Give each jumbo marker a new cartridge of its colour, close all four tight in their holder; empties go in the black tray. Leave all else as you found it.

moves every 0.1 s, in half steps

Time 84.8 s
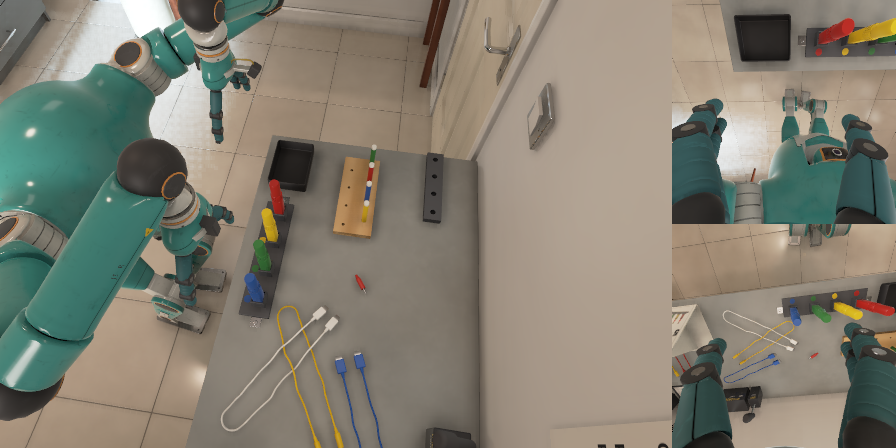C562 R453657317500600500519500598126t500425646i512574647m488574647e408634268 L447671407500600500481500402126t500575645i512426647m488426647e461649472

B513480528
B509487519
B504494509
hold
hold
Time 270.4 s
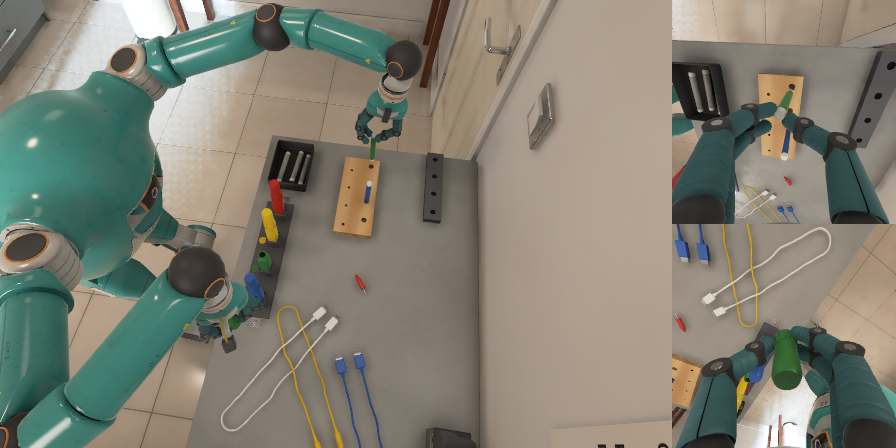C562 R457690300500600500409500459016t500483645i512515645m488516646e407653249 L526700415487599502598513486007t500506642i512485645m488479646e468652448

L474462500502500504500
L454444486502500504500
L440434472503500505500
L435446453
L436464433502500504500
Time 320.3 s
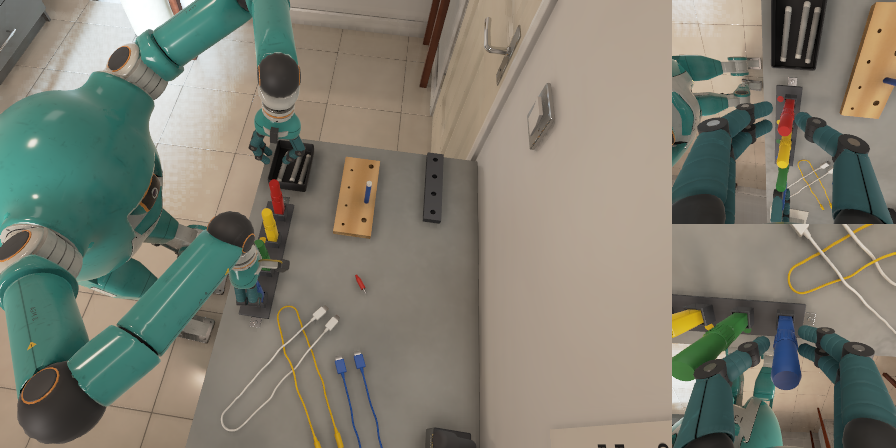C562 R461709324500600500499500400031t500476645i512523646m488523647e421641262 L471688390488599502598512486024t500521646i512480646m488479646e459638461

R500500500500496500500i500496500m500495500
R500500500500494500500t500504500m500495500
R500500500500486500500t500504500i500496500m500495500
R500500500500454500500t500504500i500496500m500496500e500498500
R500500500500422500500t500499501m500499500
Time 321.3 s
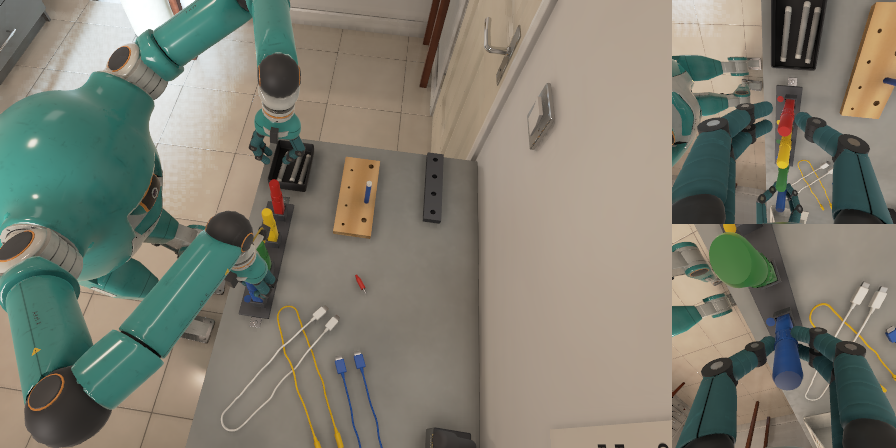C562 R461709324500600500595500468016t500483644i512515645m488517646e421644261 L471688390488599502598512486024t500521646i512480646m488479646e459639461

R498498499501388498500t500523489i500484494m500480492
R500500497500388500500t500524488i500483493m500479491e499508494
R500500497500390500500t500523488i500484493
R500498497500390500500
R500498497500390500500e501508498
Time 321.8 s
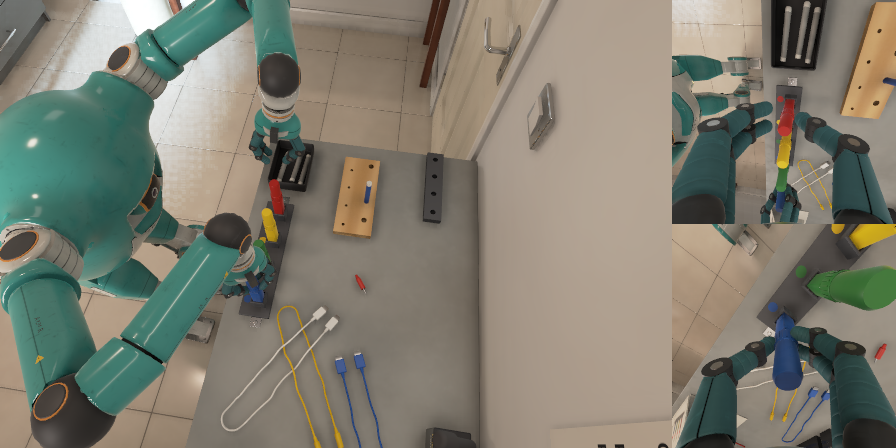C562 R460709323500600500575500566015t500484644i512515645m488517646e421647259 L471688390488599502598512486024t500521646i512480646m488479646e459638461

R503498497500390500500
R503498500500388500500
R503500500500390500500e504506501
R503500500498390499500
R501500498498390499500
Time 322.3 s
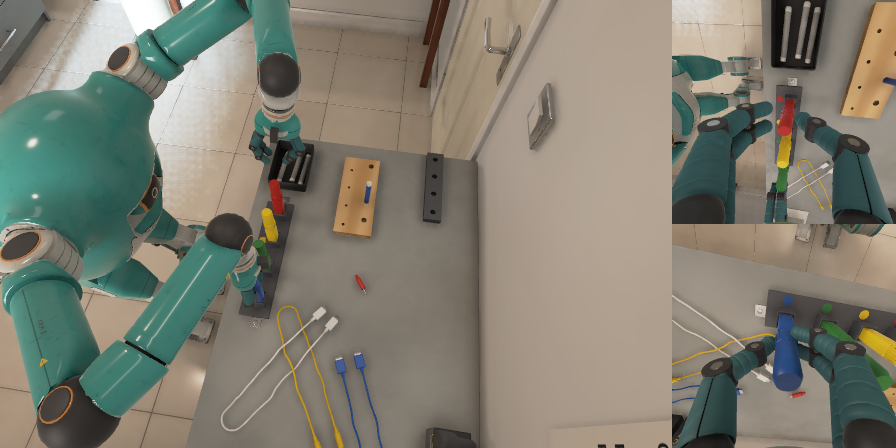C562 R461708323500600500481500598015t500484644i512515645m488517646e422649259 L471688390488599502598512486024t500521646i512480646m488479646e459638461

R500500500500390500500
R502500501500388500500e504508501
R502500501498388499500
R502500501498390499500
R502502501500390500500e507510503
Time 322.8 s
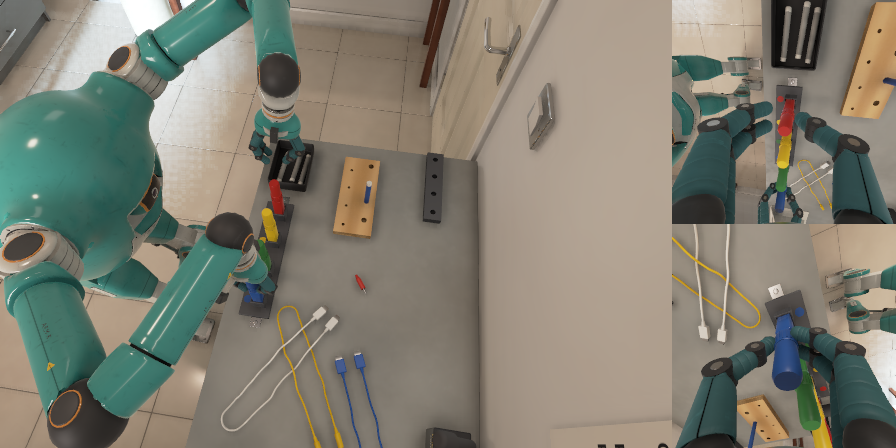C562 R461708323500600500405500533015t500484644i512515645m488517646e423653259 L471688390488599502598512486024t500521646i512480646m488479646e459639461

R503500503500390500500
R503500503500390500500
R500500503500390500500e504508501
R500500503500396500500
R500500503500434497500
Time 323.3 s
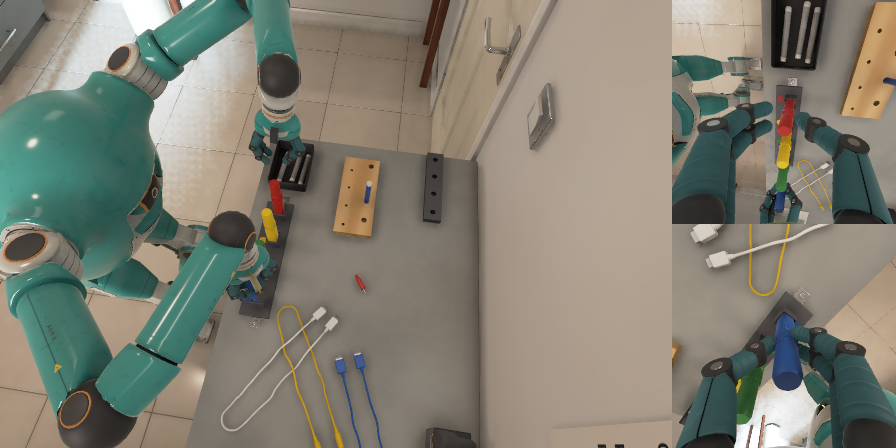C562 R462708324499600500420499440015t500484644i512515645m488517646e425655259 L471688390488599502598512486024t500521646i512480646m488479646e459638461

Rt500521490i500486494m500481492
Rt500515493i500490496m500485494
hold
Rt500512495i500492497m500488496
R500500500500502500500t500504499i500497499m500496499
R501500498500510500500t500499500i500501500m500501500
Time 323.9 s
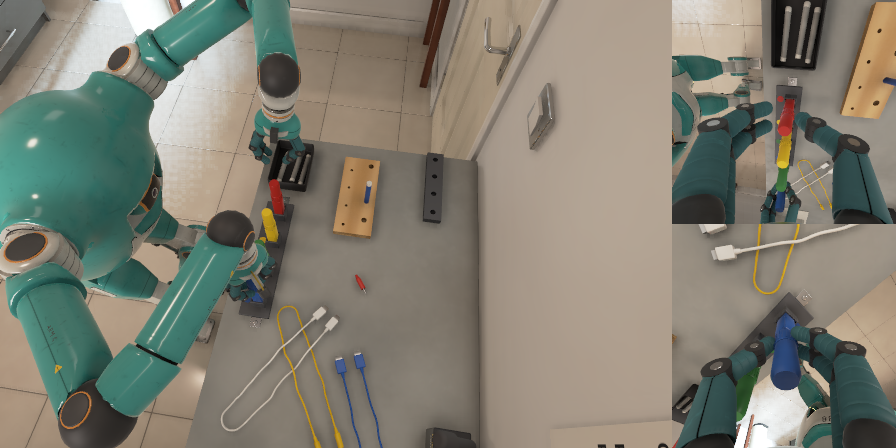C562 R461708324500600500422500437017t500482645i512516645m488517646e425656259 L471688390488599502598512486024t500521646i512480646m488479646e459638461

R501500498500544500500t500499500i500502500m500502500
R501500498500582500500t500498499i500503500m500503500e494488498
R500500497500602500500t500497500i500504500m500503500
R500500497500608500500m500503500
R500500497500610500500t500499500e494490498
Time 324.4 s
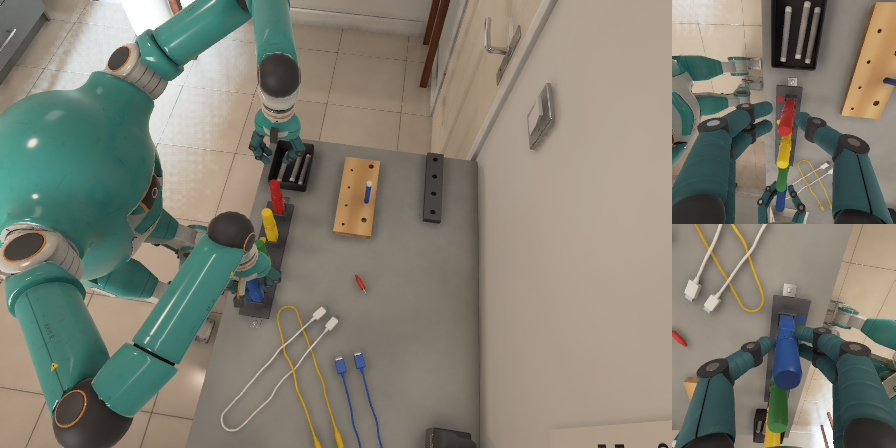C562 R462708323500600500400500505025t500479645i512520645m488521646e424654259 L471688390488599502598512486024t500521646i512480646m488479646e459638461

R498500499500610500500t500499500
R498500499500610500500t500498500i500501501
R498500499500610500500i500502501m500501500e494486501
R498500499500610500500t500498501i500502501
R497500500500610500500
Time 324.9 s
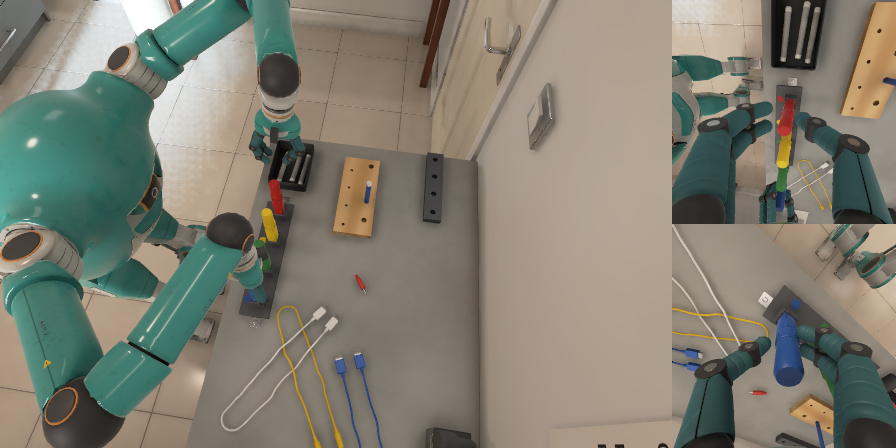C562 R461708323500600500455500589029t500477645i512522646m488523647e423651259 L471688390488599502598512486024t500521646i512480646m488479646e459638461

R497500500500610500500i500501500e494488501
R497500500500610500500i500501500
R497500500500610500500
R499500502500610500500e496486502
R499500502500610500500
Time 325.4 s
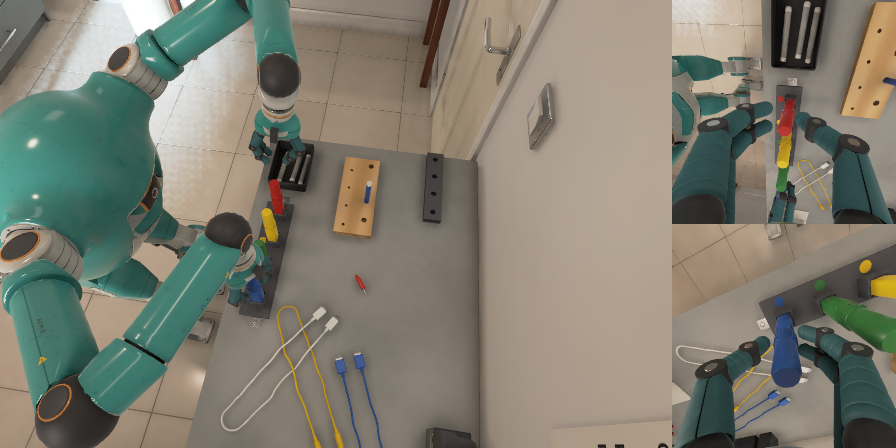C562 R461708323500600500554500584030t500476646i512523646m488523647e422648259 L471688390488599502598512486024t500521646i512480646m488479646e459638461

R500500503500610500500
R500500503500610500500
R500500503500610500500e497486503
R500500503500612500500
R500500503500610500500
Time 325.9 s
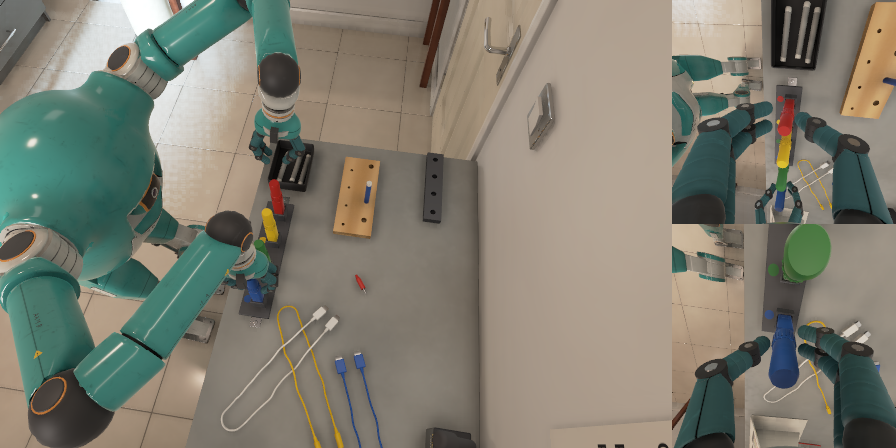C562 R461708324500600500600500496030t500476646i512523646m488523647e422645261 L471688390488599502598512486024t500521646i512480646m488479646e459638461

R502500501500610500500e496486505
R502500501500610500500
R502500501500610500500
R500500500500610500500
R501500498500610500500e495484503
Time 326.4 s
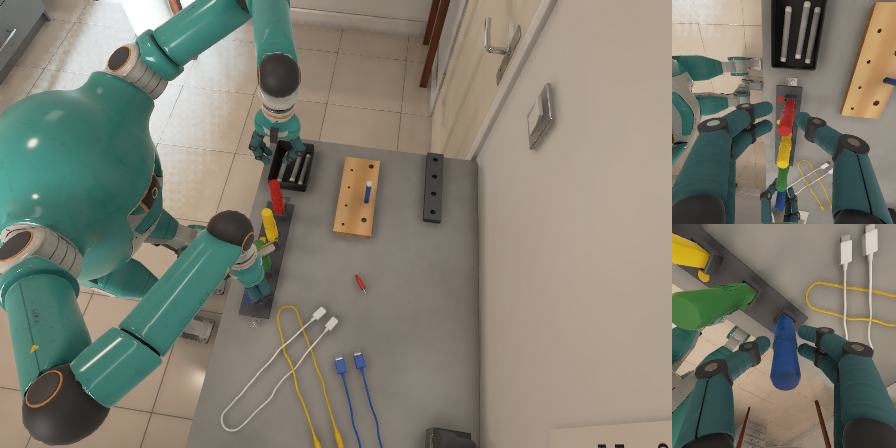C562 R461709324499600500547500412030t500476646i512523646m488523647e421642261 L471688390488599502598512486024t500521646i512480646m488479646e459638461

R501500498500602500500
R502500501500564500500
R500500500500524500500
hold
hold
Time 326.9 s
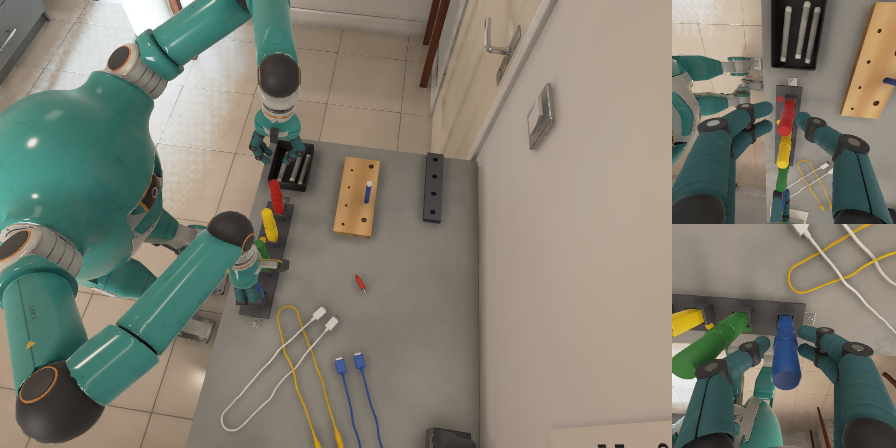C562 R461708324500600500498500400030t500476646i512523646m488523647e421640262 L471688390488599502598512486024t500521646i512480646m488479646e459638461

R502500501500498500500t500505500i500496500m500496500
R502498501500496500500m500495500
R500498500500492500500t500505500i500496500m500495500
R500500500498484499500t500505500i500496500m500495500
R500502500498456499500i500496500m500495500
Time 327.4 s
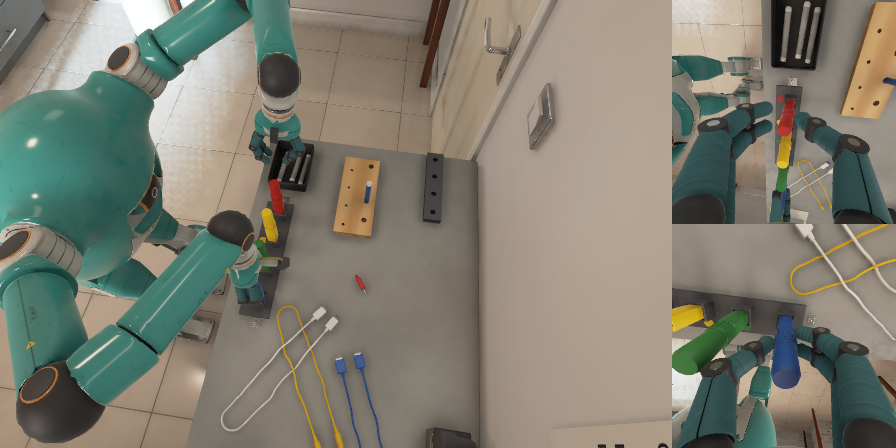C562 R461708324500600500505500400021t500481646i512519646m488519647e421640262 L471688390488599502598512486024t500521646i512480646m488479646e459638461

R497500500500424500500t500505498i500497499m500496498
R497500500502404501500t500515493i500490496m500488495e498508493
R498500499500394500500t500523488i500485493m500482492
R498500499500390500500t500518492i500489496m500485495
R498500499500388500500t500520491i500487495m500482493e501510496
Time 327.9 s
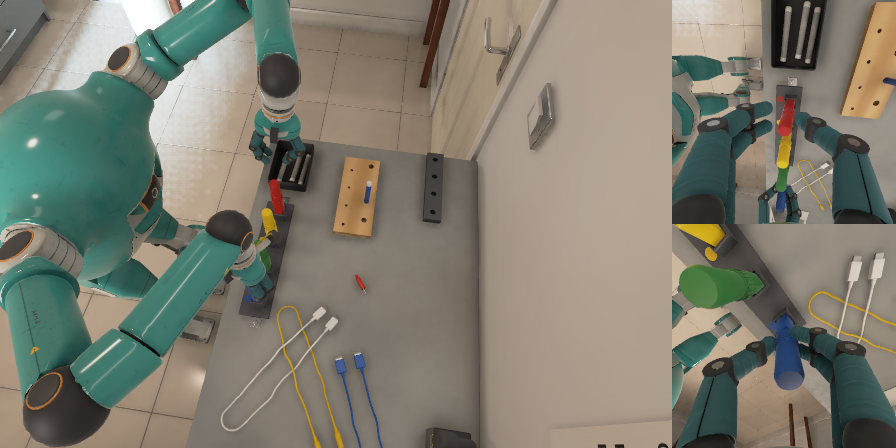C562 R461708324500600500580500441016t500484644i512515645m488518646e421643261 L471688390488599502598512486024t500521646i512480646m488479646e459638461

R500500497500388500500t500524488i500484494m500478491
R500500497500390500500t500525487i500483493m500477490
R500500497500390500500e501510496
R500500497500390500500t500524487
R501500498500390500500
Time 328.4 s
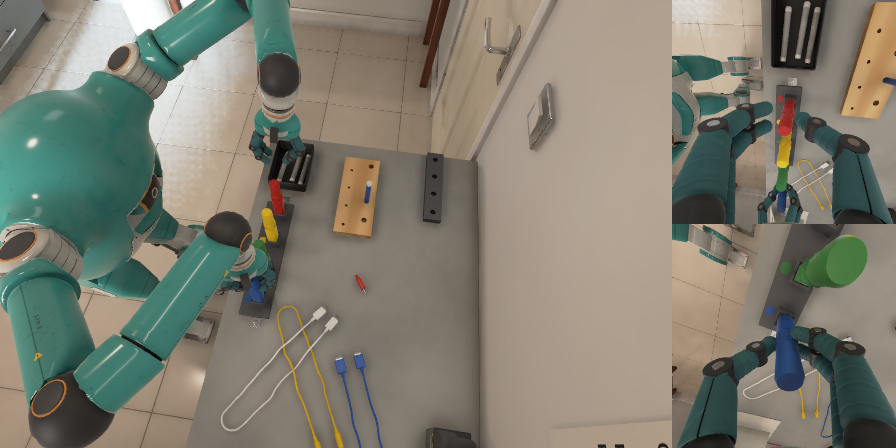C562 R461708323500600500592500540015t500485644i512515645m488518646e422646260 L471688390488599502598512486024t500521646i512480646m488479646e459638461

R501500498500390500500e503508500
R501500498500390500500
R501500498500390500500
R501500498500390500500e503508500
R503500500500388500500
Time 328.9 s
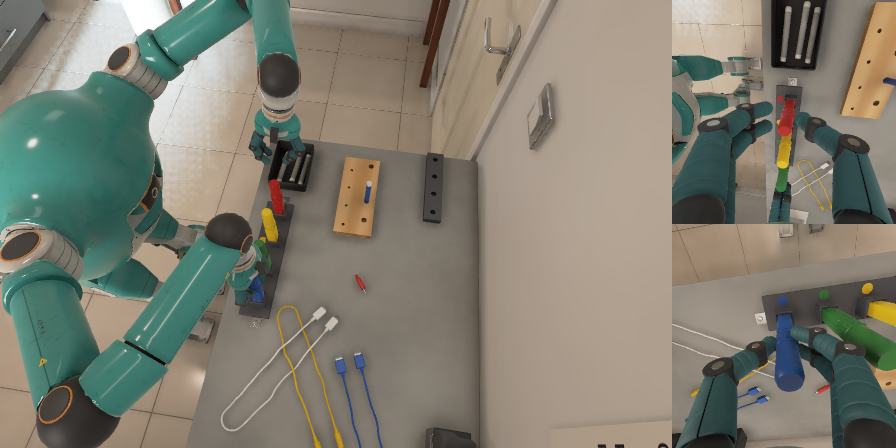C562 R461708323500600500512500599015t500485644i512515645m488518646e422649259 L471688390488599502598512486024t500521646i512480646m488479646e459638461

R503498500500388500500
R503498500500390500500e506508502
R503500500498390499500
R502500501498390499500
R502500501500390500500e504508501
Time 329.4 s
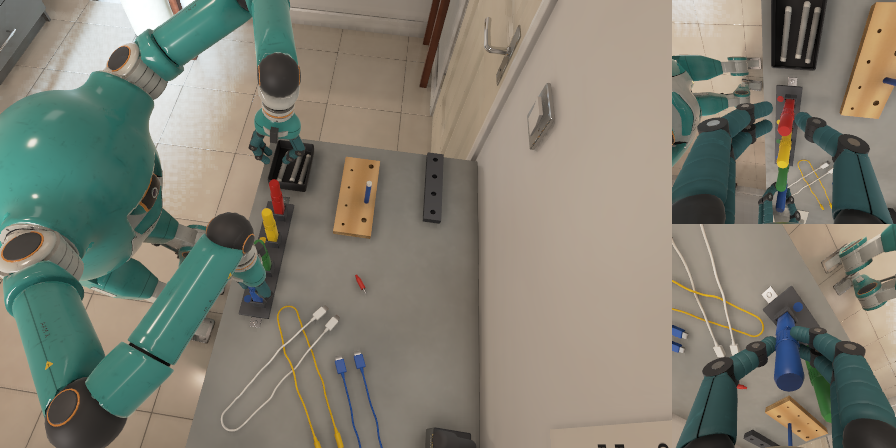C562 R461708323500600500420500560015t500485644i512515645m488518646e423652259 L471688390488599502598512486024t500521646i512480646m488479646e459638461

R503500503500390500500
R503498503500388500500
R500500503500388500500e506508502
R499500502500390500500
R497500503500398500500
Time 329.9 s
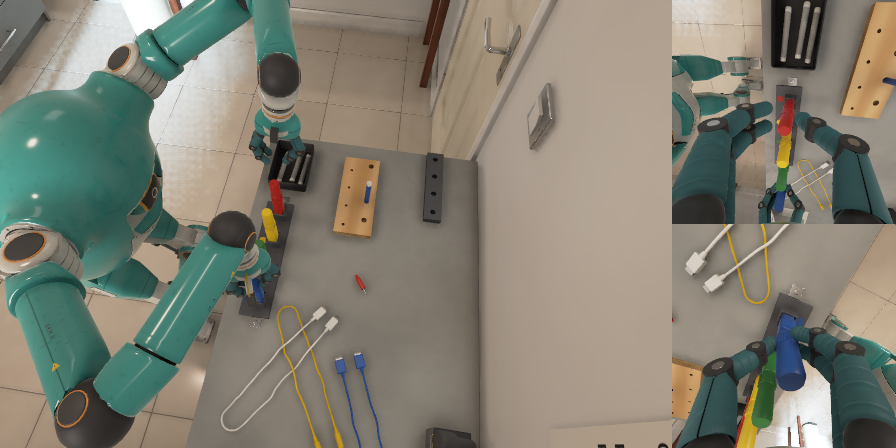C562 R462708324500600500408500461015t500485644i512515645m488518646e425655259 L471688390488599502598512486024t500521646i512480646m488479646e459638461

R499492502500436500500t500524488m500476489
R500482500500478500500
R502476501t500522489i500485494m500478490
R502476501t500516493i500490497m500482493
hold
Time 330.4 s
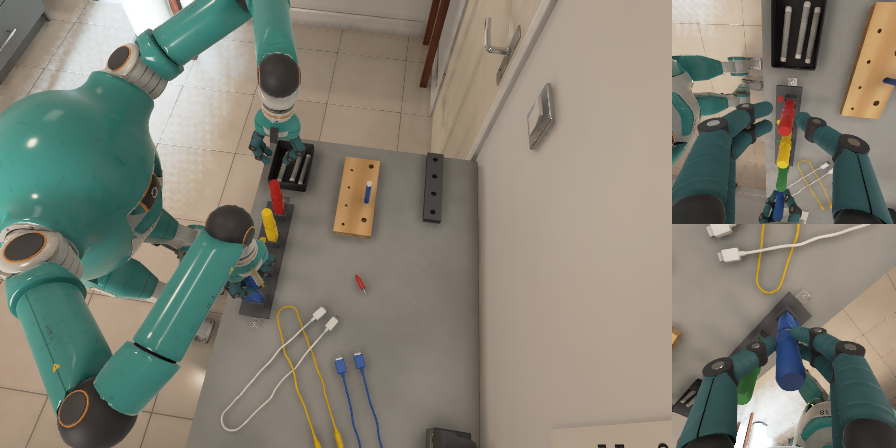C562 R462703324500600500423500436015t500485644i512515645m488518646e425654260 L471688390488599502598512486024t500521646i512480646m488479646e459638461

R500496500
hold
hold
R500478500e496484502
R500458500t500515493i500491496m500483493
